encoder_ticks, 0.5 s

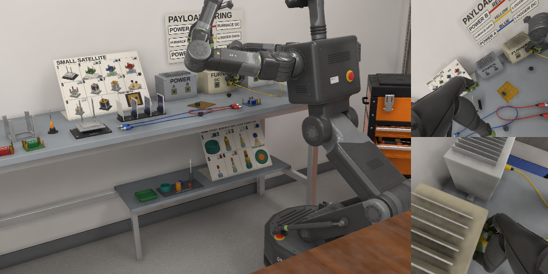R joints 95 4 -80 49 -117 92 -26, 692 -47 842, 40 40 -82, -16 -85 -50, 4, tips 16 33 106, 18 58 108, 6 45 63, -10 44 55, -22 42 51. L joints 117 62 -60 109 86 -105 44, 451 300 1113, 0 0 -100, -100 1 0, 96, tips 15 12 123, 21 -106 124, 4 -106 125, -13 -107 122, -28 -104 102. Torso joints 180. Base. Camera -1069 1425 1341, 76 -56 -33, -60 -80 -4
3132,2097,1137,2606,720,3100,1753,4,16,33,106,18,58,108,6,45,63,-10,44,55,-22,42,51,3385,2753,1366,3292,3027,854,2550,96,15,12,123,21,-106,124,4,-106,125,-13,-107,122,-28,-104,102,180,0,0,2048

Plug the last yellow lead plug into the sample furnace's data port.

3134,2085,1136,2573,718,3089,1736,0,20,50,97,22,40,96,6,45,63,-10,43,56,-21,41,51,3383,2752,1365,3289,3025,856,2549,96,15,12,123,21,-106,124,4,-106,125,-13,-107,122,-28,-104,102,180,0,0,2048
